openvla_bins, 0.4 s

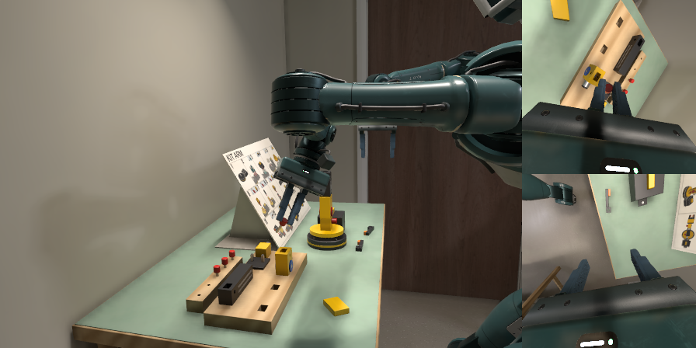R 358 -62 1227, 5 98 19, -95 -1 31, 74. L 54 95 867, -37 92 -12, -92 -38 -13, 14. Base. Camera 1164, -5 -98 -18

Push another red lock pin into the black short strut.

128 128 128 128 128 128 171 169 123 163 168 88 144 0 128 128 128
